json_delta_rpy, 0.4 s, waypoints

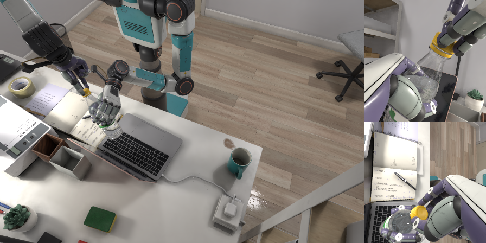R 483 28 289, 14 48 -87, -64 -63 -45, 22, tips 21 28 122, 24 66 123, 5 64 122, -8 28 66, -17 31 57. L 522 68 192, 85 -21 -48, -45 -76 -47, 35, tips 15 -24 121, 21 -76 123, 4 -73 123, -12 -78 120, -28 -80 107. Camera 842 544 898, -52 -21 -83, -40 92 2

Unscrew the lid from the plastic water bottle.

{"right": {"position": {"x": 1.2, "y": 0.9, "z": 0.5}, "rotation": {"roll": -6.2, "pitch": -11.8, "yaw": 23.2}, "grip": 0.00, "thumb": {"thumb_x": -7.0, "thumb_y": 32.4, "thumb_z": -15.2}, "index": {"index_x": -3.3, "index_y": -16.4, "index_z": -5.0}, "middle": {"middle_x": 1.1, "middle_y": -14.5, "middle_z": -6.5}, "ring": {"ring_x": 0.0, "ring_y": 0.0, "ring_z": -3.0}, "little": {"little_x": 0.4, "little_y": 0.1, "little_z": 0.5}}, "left": {"position": {"x": -1.2, "y": -0.3, "z": 1.4}, "rotation": {"roll": -0.4, "pitch": 0.2, "yaw": 0.0}, "grip": 0.19, "thumb": {"thumb_x": 1.9, "thumb_y": -36.9, "thumb_z": -16.0}, "index": {"index_x": 0.0, "index_y": 13.7, "index_z": -1.8}, "middle": {"middle_x": -0.8, "middle_y": 7.0, "middle_z": -1.6}, "ring": {"ring_x": -0.1, "ring_y": 6.8, "ring_z": -0.9}, "little": {"little_x": 1.0, "little_y": 3.3, "little_z": 0.8}}}
